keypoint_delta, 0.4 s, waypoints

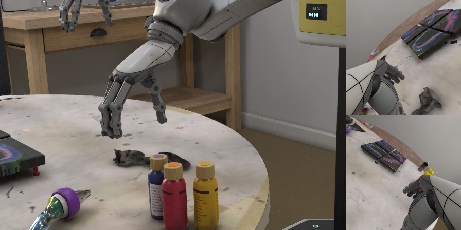R -218 145 1451, 0 100 0, -78 0 -62, 104, tips 9 -10 133, 25 112 135, 7 113 135, -11 113 131. L -80 272 957, 0 100 0, 76 0 65, 96, tips 10 5 134, 25 -107 135, 7 -107 135, -11 -107 131. Camera 357, -1 26 96, 100 5 0

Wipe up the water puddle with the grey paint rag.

R500500500500500500500500500 L516459497504500501496501497t500502500i499498500m500498500r500497500
